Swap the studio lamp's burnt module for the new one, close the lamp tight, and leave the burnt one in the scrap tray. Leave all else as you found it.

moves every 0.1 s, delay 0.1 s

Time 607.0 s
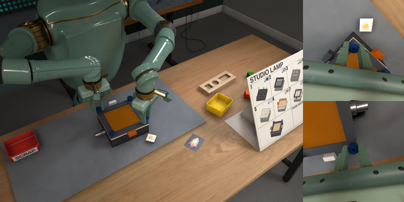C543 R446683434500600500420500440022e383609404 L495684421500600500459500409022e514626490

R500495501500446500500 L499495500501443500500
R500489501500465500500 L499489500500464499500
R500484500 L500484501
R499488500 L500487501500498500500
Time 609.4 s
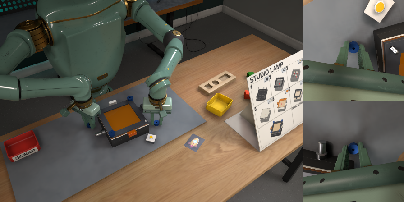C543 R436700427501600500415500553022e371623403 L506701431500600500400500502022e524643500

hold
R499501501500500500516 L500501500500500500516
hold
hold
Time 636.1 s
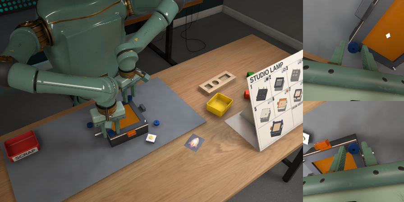C543 R462683403500600500404500470037e392612404 L477685452500600500426500433037e521599501

R500500501499559500500 L499500501500558500500
R500499501500560500500 L500500501500559500500
R500499500500560500500 L500500500499559500500
R499499500500559500500 L499500500499558500500
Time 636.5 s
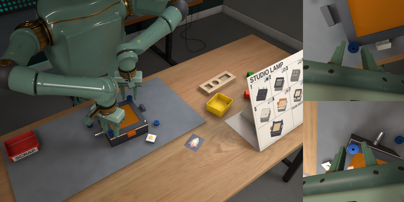C543 R462683403500600500416500554037e391615404 L477685452500600500401500512037e526609501

R499500500499559500500 L499500500499558500500
R499500500499560500500 L500500500500558500500
R500500501499560500500 L500500501500558500500
R500499501500560500500 L499500501499558500500
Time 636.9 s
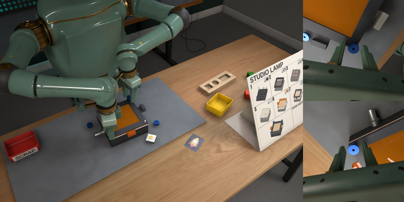C543 R462684403500600500487500599037e391618403 L477685452500600500443500582037e528618501

R500499501500559500500 L499500501499558500500
R500499500499558500500 L500500500499557500500
R500500500499559500500 L500500500499558500500
R500500500499559500500 L500500500499558500500
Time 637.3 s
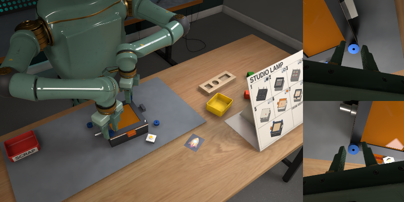C543 R462683403500600500567500575037e390621403 L477685452500600500524500597037e529626502

R500500501500559500500 L499499500499558500500
R500499501500559500500 L499499500499557500500
R499499500499559500500 L499500501499558500500e496522500
R499499500499559500500e499506500 L500500501499559500500
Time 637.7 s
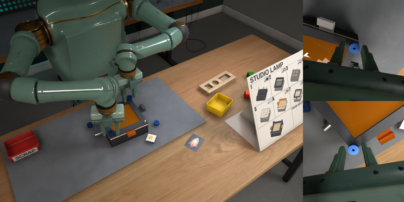C543 R462683403500600500600500497037e390625403 L477684452500600500588500547037e528634502

R500500501500559500500 L500500500499558500500
R500499501500556500500 L499500500499554500500
R500500500500535500500 L499500500500534500500
R500500500500513500500 L500500500500513500500
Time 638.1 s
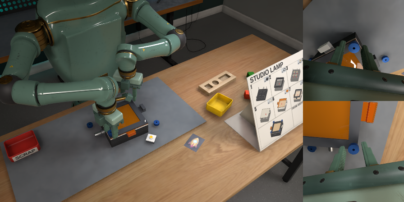C543 R462683403500600500567500426037e390629403 L477685452500600500595500469037e526643502

L500500501
hold
R499499501500498500463 L500499501500498500463
R499499501500492500500 L500499500500492500500
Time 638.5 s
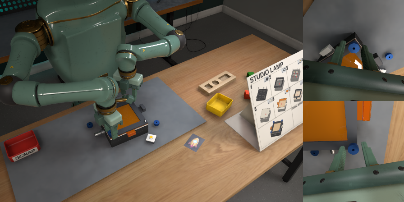C543 R462684403500600500564500423037e390629403 L477685452500600500594500465037e526644502

R499499501500483500500 L500499500500482500500
R500499501500465500500 L499499501500466499500e502490499
R500499501500450500500 L499499501501451499500
R500499501500442500500 L499499501501443500500
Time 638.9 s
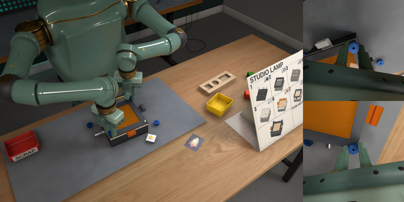C543 R462683403500600500587500451023e390628403 L477685452500600500600500500022e527641502

R500499501500441500500 L499499501501442500500
R500499501500441500500 L499499501501442500500e503481499
R500499501500440500500 L499499501501442500500
R500499501501440500500 L499499501501442500500
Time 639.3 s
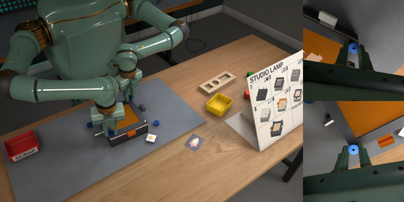C543 R462683403500600500594500534022e390623403 L477685452500600500566500575022e529633502

R500499501501441500500 L498498501501442500500
R500499501500441500500 L498498500501442500500e499480499
R499499501500441500500 L499498500501442500500
R500499501500440500500 L499498500501441500500
